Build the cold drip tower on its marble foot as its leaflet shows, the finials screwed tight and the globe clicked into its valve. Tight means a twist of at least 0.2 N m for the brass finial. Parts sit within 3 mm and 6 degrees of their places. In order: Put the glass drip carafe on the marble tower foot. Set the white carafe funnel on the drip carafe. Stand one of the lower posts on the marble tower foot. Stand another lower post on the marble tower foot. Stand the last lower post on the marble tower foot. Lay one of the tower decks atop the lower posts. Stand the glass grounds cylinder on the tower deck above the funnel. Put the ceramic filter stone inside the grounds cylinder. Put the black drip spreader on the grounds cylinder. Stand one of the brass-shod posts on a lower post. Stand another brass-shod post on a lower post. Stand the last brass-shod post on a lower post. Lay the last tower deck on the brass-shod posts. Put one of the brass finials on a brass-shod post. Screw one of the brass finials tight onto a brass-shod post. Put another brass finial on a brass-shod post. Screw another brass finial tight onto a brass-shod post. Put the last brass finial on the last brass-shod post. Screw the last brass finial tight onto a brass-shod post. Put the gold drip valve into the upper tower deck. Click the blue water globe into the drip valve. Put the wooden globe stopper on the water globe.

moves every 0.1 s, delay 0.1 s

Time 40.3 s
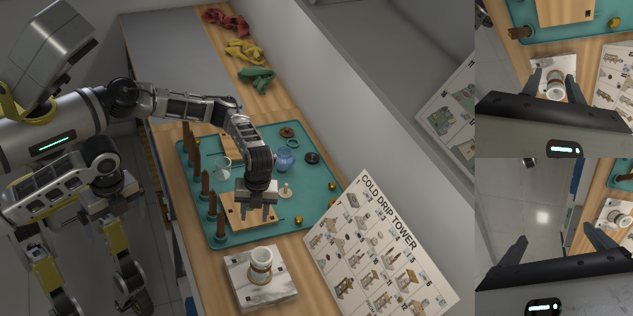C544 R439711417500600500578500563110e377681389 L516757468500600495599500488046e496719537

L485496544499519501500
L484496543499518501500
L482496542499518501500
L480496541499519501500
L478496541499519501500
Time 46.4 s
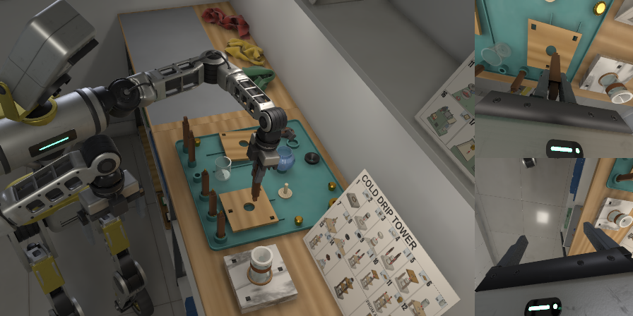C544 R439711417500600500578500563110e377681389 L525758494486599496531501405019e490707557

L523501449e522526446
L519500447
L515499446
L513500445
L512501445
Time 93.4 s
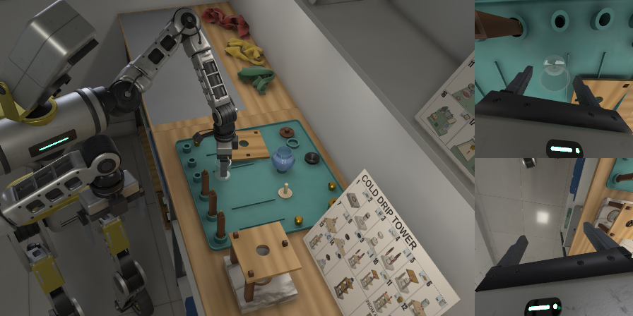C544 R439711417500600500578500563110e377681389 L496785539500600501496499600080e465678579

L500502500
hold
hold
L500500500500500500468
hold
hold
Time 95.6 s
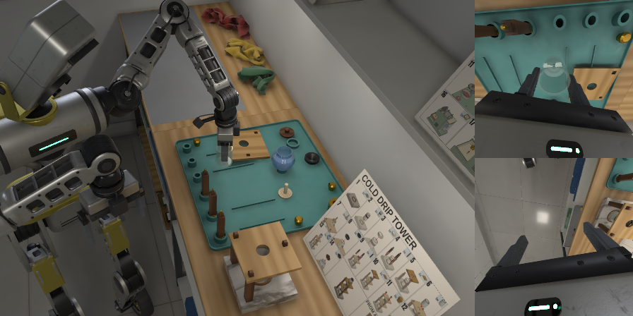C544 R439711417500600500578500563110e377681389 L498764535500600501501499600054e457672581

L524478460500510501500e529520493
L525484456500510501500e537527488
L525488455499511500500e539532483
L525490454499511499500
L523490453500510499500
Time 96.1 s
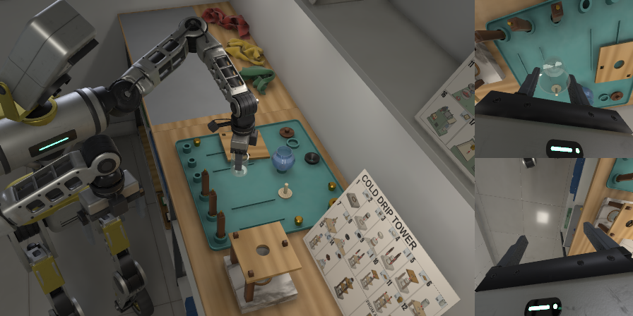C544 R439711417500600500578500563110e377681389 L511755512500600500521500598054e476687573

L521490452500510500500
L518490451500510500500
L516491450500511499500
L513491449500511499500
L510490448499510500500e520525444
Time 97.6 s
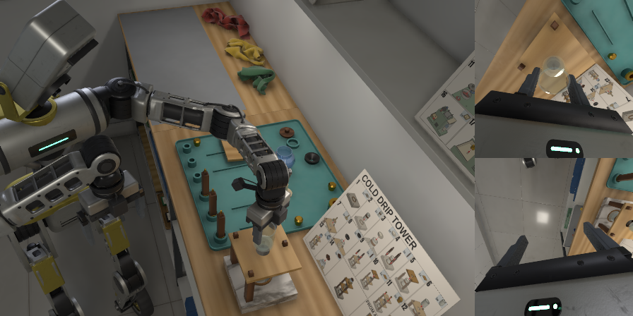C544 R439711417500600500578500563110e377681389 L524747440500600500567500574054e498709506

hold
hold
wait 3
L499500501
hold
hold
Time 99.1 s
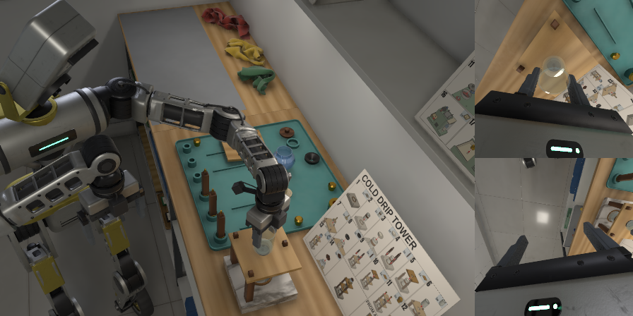C544 R439711417500600500578500563110e377681389 L523750440500600500567500574054e498711506

L500505500
L500505500
L500504500
L500504500
L500504500
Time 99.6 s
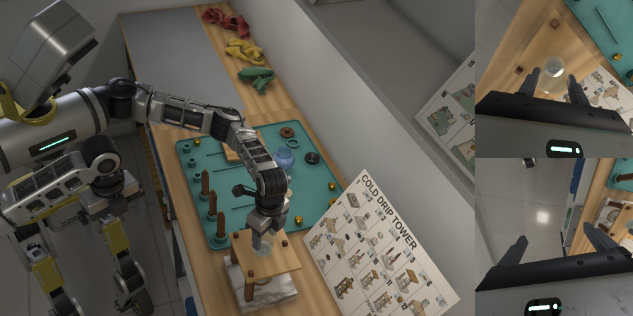C544 R439711417500600500578500563110e377681389 L523752440500600500567500574054e498712506

hold
L500501500
hold
hold
L500501500500500500517
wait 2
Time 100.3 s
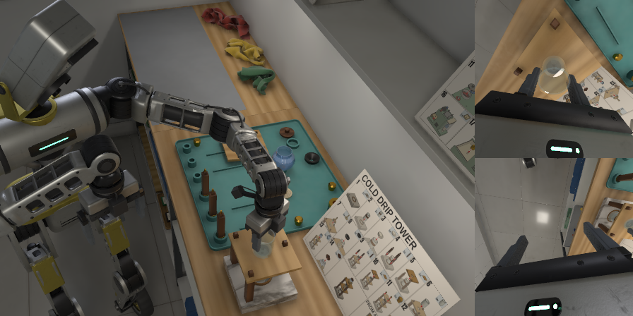C544 R439711417500600500578500563110e377681389 L523753440500600500567500574071e498712506

hold
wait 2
L500491500
L500481500
L501474502500499500500
L502473507500498500500
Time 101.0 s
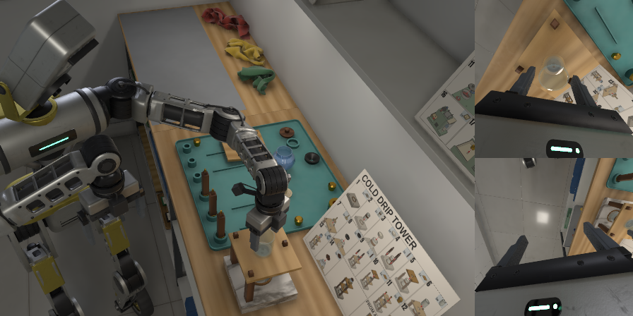C544 R439711417500600500578500563110e377681389 L524746441500600500567500574071e498709506

L506480522500496500500
L511492538500493500464
L514506546500492500500
L513516547500492500500e500504545
L513521545500492500500e497504544
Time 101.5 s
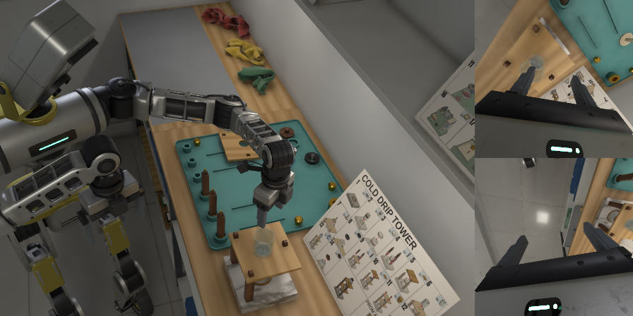C544 R439712417500600500578500563110e377681389 L529744460500600500558500582071e500709523

L513522545500492500500e495504540
L513522545500492500500e493502538
L512522545500492500500e492498536
L512522544500492500500
L513522544500492500500
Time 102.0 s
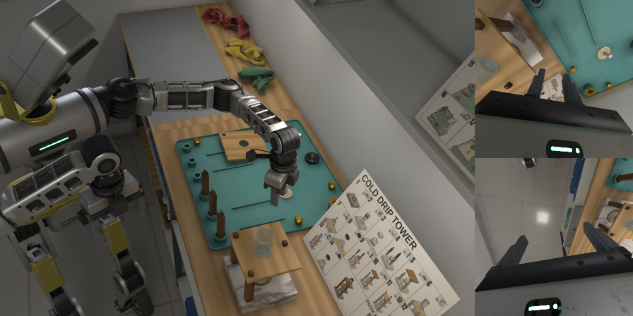C544 R439711417500600500578500563110e377681389 L536755482501600500546500589035e496709544

L513522545500492500500
L513522545500493500500
L513523545500492500500
L513523544500492500500
L512523543500492500500
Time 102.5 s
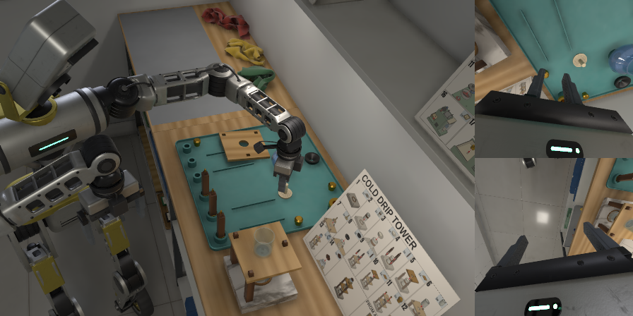C544 R439711417500600500578500563110e377681389 L544769508500600500531500595035e490706557

L511522540500493500500
L508522529500494500500
L505519517500496500500
L502511507
hold
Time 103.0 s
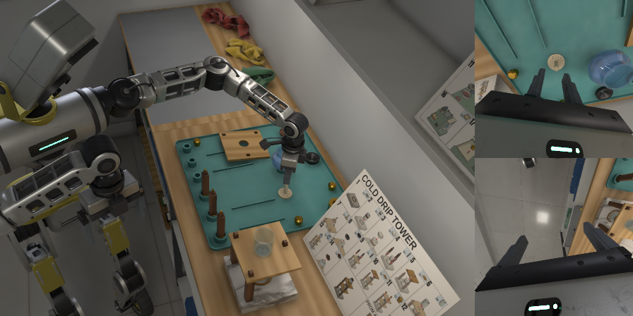C544 R439711417500600500578500563110e377681389 L548779522500600499522501598035e488706560

hold
L500500500
hold
L500504500
L500511500501499500500
L501516501
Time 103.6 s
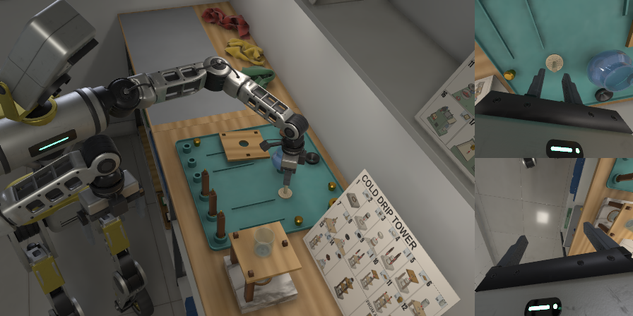C544 R439711417500600500578500563110e377681389 L548782522500600500521500598035e489707559

L501516501
L500514500
L500511500
L500507500
hold
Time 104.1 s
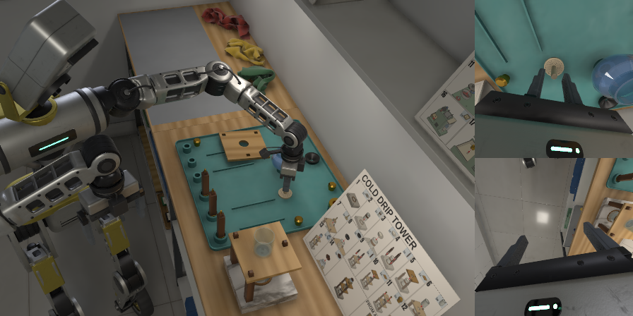C544 R439711417500600500578500563110e377681389 L548788522500600500521500598035e490709557

hold
L500500500500500500474
hold
hold
hold
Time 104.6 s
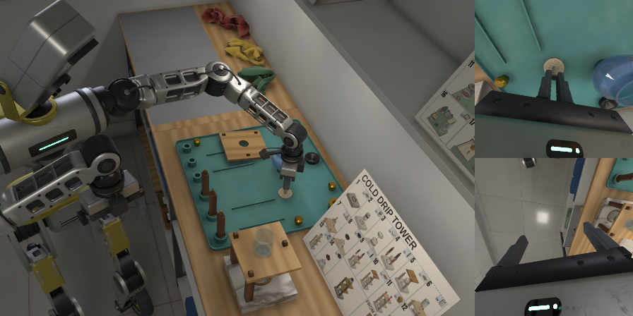C544 R439711417500600500578500563110e377681389 L548788522500600500521500598011e490709557

L500498500
L500490500500500500496
L500480500500500500504
L500472500
L500470500
L500481500
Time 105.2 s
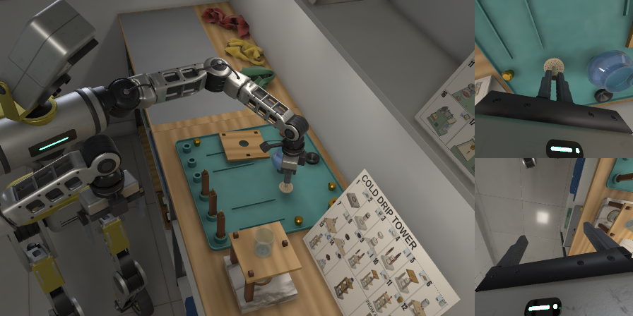C544 R439711417500600500578500563110e377681389 L548777522500600500521500598011e488706560

L500493500
hold
hold
L500494491500502500500
L500487480500505500500
L500480467500508500500
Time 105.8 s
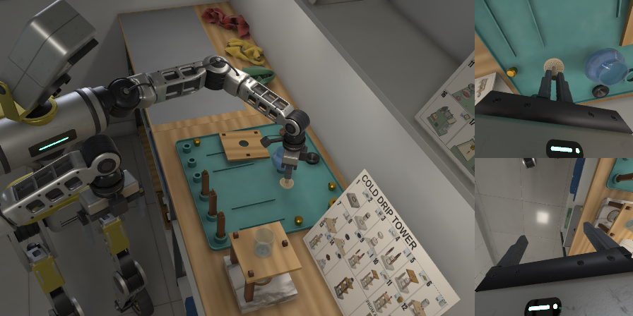C544 R439711417500600500578500563110e377681389 L548774519500600500523500597011e489706558

L500475458500510500500
L500473454500511500500
L500473454500512500500e514503470
L499473454500512500500e513500468
L497472454500512500500e512502465
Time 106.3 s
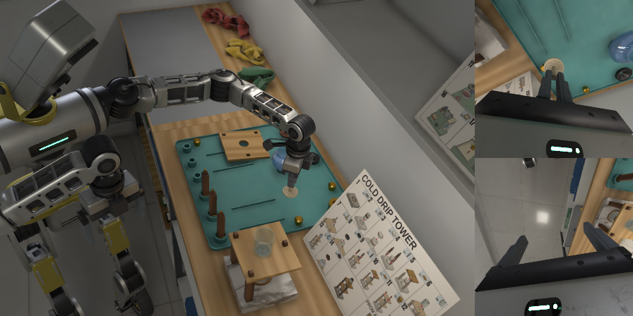C544 R439712417500600500578500563110e377681389 L547758494500600500544500590011e496709544

L493473454500512500500e509500467
L490473455500511500500
L487472456500511500500
L484472457500512500500
L481473458500512500500
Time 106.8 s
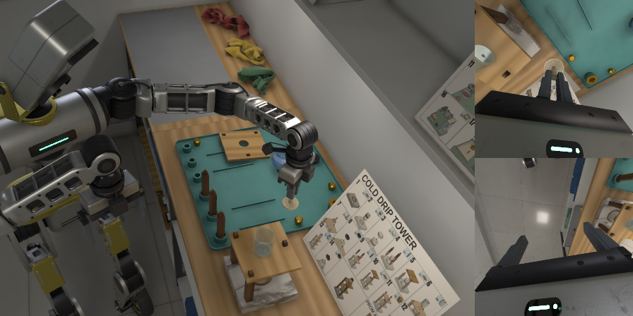C544 R439711417500600500578500563110e377681389 L542745472500600500561500579011e500707525

L479473459500512500500
L477473460500512500500e500483473
Re500500500 L475475460499511500500e499476475
L474483460499511500500e497482475
L475494462500511500500e496487475
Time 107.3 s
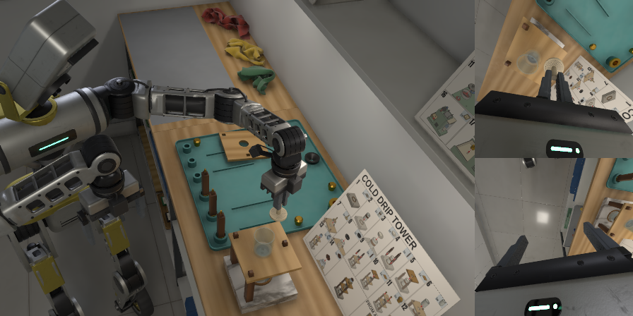C544 R439712417500600500578500563110e377681389 L530731450501600500577500564011e499698510

L484507474500509500500e497496485
L493517488500506501500e499503495
L498515498e500507501
hold
hold
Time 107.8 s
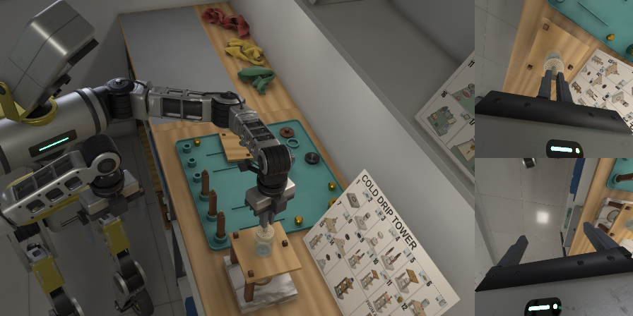C544 R439712417500600500578500563110e377681389 L523735441500600500584500554011e499699506

hold
hold
L500502499
L500505499
L500506499
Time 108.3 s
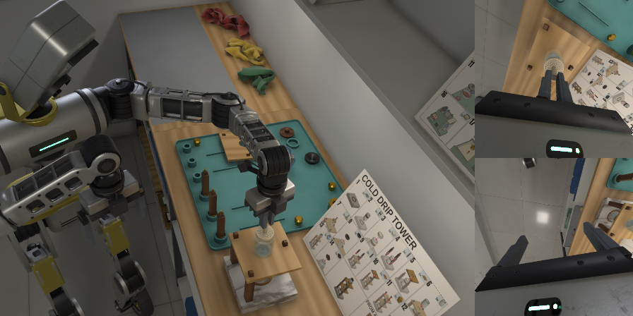C544 R439711417500600500578500563110e377681389 L523736440500600500584500554011e499699505

L500505500
L500505500
L500506500
L500506500
L500505500
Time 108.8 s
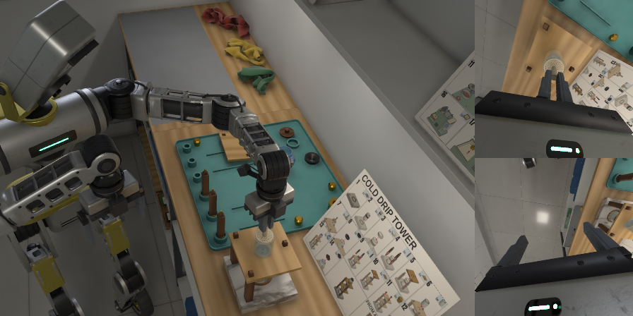C544 R439711417500600500578500563110e377681389 L523739440500600500584500554011e499700506

L500505500
L500505500
L500505501
L500505501
L500506500
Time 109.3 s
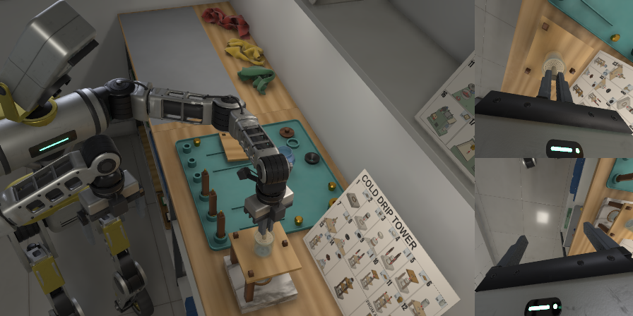C544 R439711417500600500578500563110e377681389 L523742440500600500584500554011e499702507

L500506500
L500505500
L500505500
L500505500
L500506500
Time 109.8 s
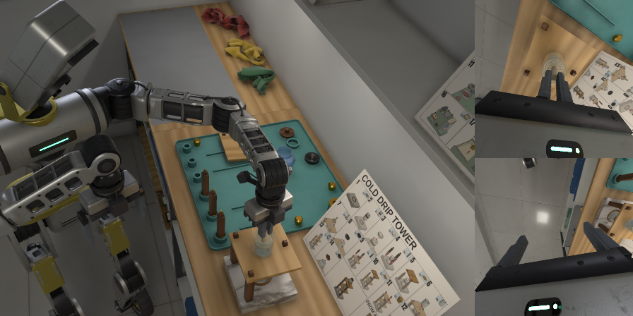C544 R439711417500600500578500563110e377681389 L523745440500600500584500554011e499703507

L500506500
L500505500
L500505500
L500505500
L500505500
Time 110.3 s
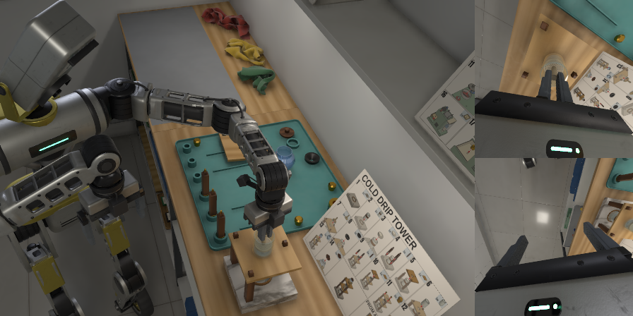C544 R439711417500600500578500563110e377681389 L523748440500600500584500554011e499705507

L500505500
L500506500
L500506500
L500505500
L500505500
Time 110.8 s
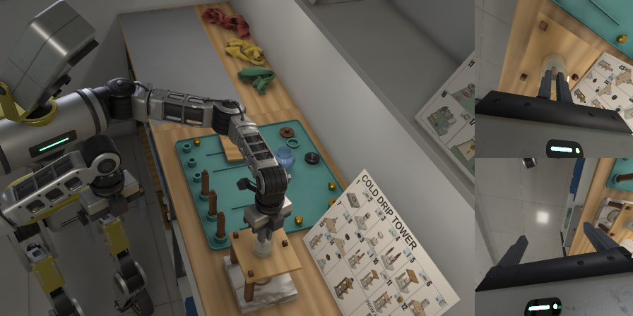C544 R439711417500600500578500563110e377681389 L523751440500600500584500554011e499706507

L500504500
hold
hold
L500501500500500500515
L500501500500500500505
hold
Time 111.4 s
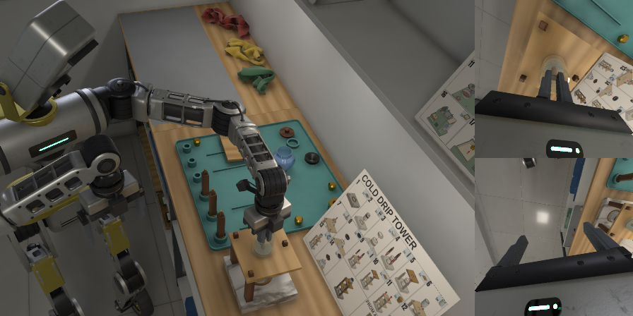C544 R439711417500600500578500563110e377681389 L523752440500600500584500554016e499706508

hold
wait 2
L500490500
L500480500
L501473501499498499500
L503472506498494499500e502486507
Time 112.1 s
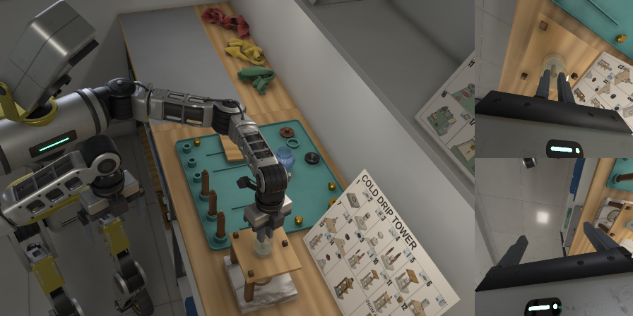C544 R439711417500600500578500563110e377681389 L523746441500600500584500555016e499704507

L509478520497489498500
L514489534497485497540
L517501541497483497540
L518510542497482497540
L518515541497482496516
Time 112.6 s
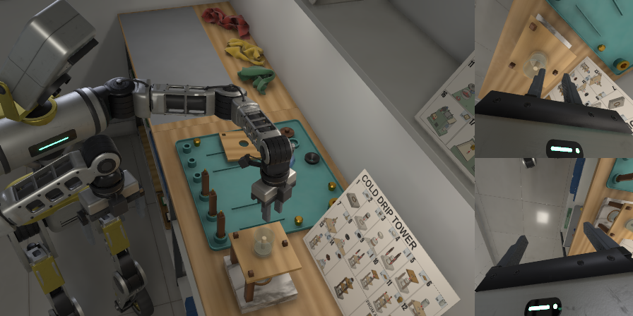C544 R439711417500600500578500563110e377681389 L530740455506600495568500574058e500702525

L518517541497483496500
L518517541497483496500
L518517541498483496500
L517517541498483496500
L518517541498483495500
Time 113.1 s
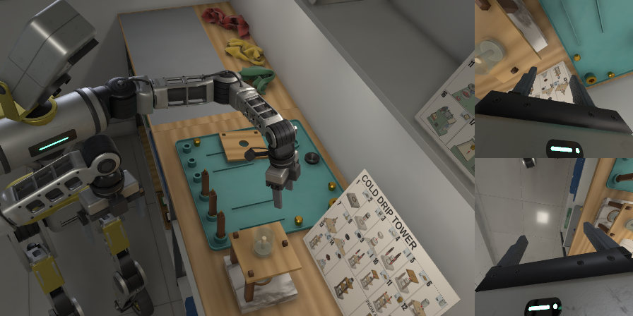C544 R439711417500600500578500563110e377681389 L540749478515599493540500592065e496705545

L518517542499482495500
L517517542499482495500
L517517542499483495500
L518517542500483495500
L518517542500483495500
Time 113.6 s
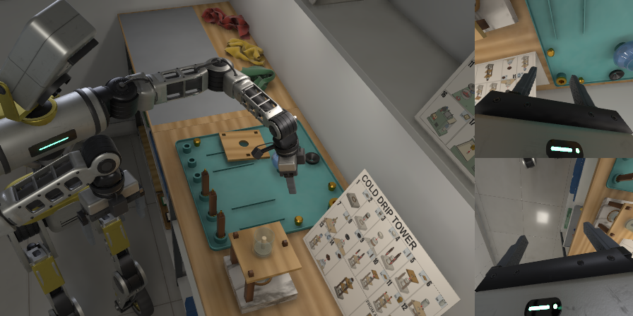C544 R439711417500600500578500563110e377681389 L550758500526596498508500600065e489703558

L517517542500483495500
L517517543501482495500
L517517543501482495500
L517516543501483495500
L517516543502483495500
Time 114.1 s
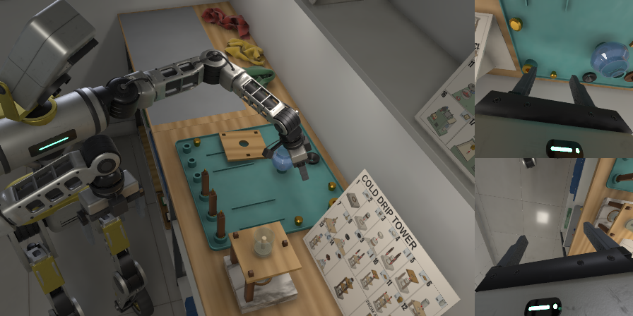C544 R439711417500600500578500563110e377681389 L560769526534593510472500596065e486702564

L517517543502483495500
L516517543502483495500
L516517543503483496500
L516516542503482496500
L516517541503483496500
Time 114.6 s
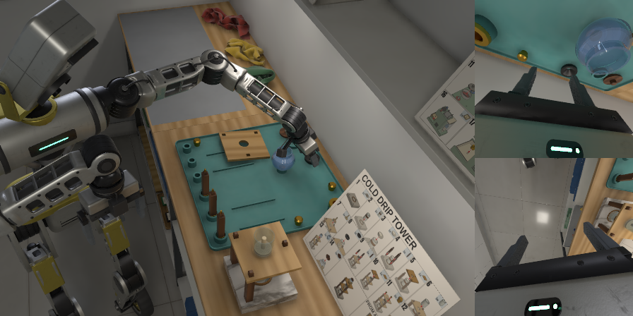C544 R439711417500600500578500563110e377681389 L569777547536590524445500584065e487704562

L514518539504484496500
L510518529503487497500
L505517516502491498500
L502511506501495498500e506504491
hold
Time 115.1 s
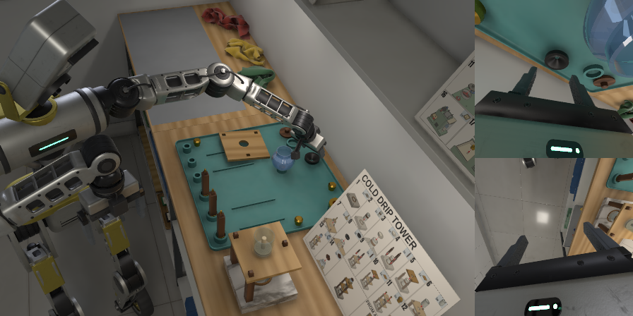C544 R439711417500600500578500563110e377681389 L574786563534587537427499568065e491710555

hold
hold
L500500500
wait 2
L501500499
hold
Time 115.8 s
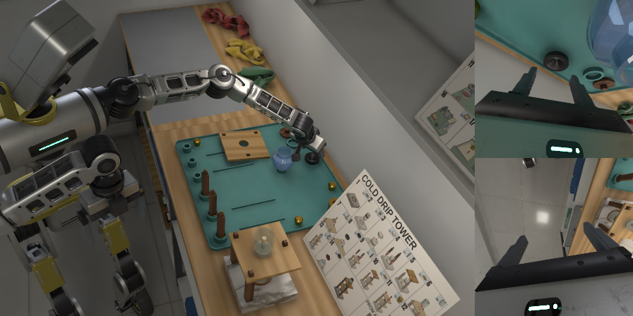C544 R439711417500600500578500563110e377681389 L575786563534586537426500568065e491710555

hold
hold
L500500500500500500511
hold
hold
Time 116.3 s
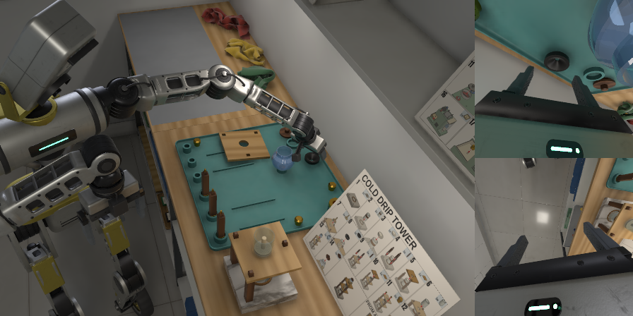C544 R439711417500600500578500563110e377681389 L575786562534586537426500568076e491710554

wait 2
L500500502500500501500
L501502504
L501511504
L500519502
L500519500
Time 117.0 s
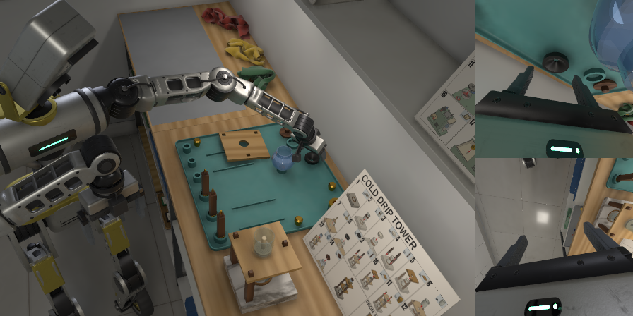C544 R439711417500600500578500563110e377681389 L575792564533587537426499568076e492712552

L500514500
L500507500
hold
hold
L500500499500499500472
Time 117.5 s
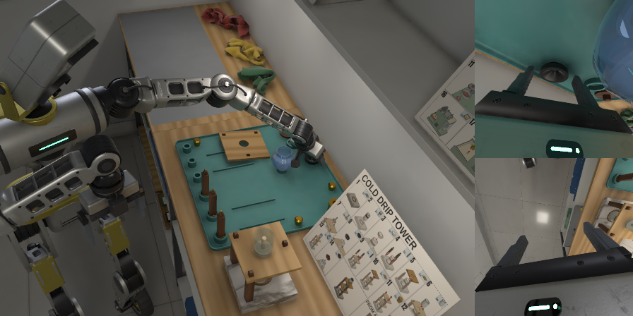C544 R439711417500600500578500563110e377681389 L575795564533587537426499568076e492714550

hold
L500500500500500500500
hold
L500498500
L500490500500500500493
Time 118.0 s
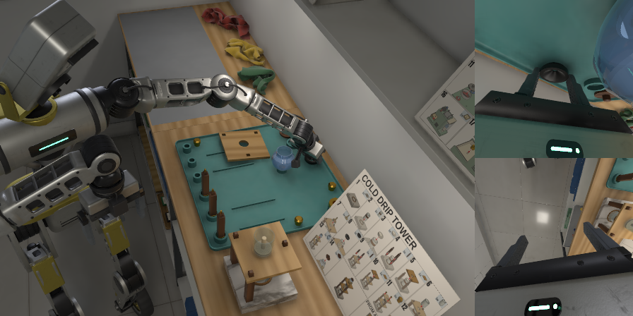C544 R439711417500600500578500563110e377681389 L575794564533587537426499567053e493714550

L500480500500500500504
L500472500
L500470500
L500481500
L500494500
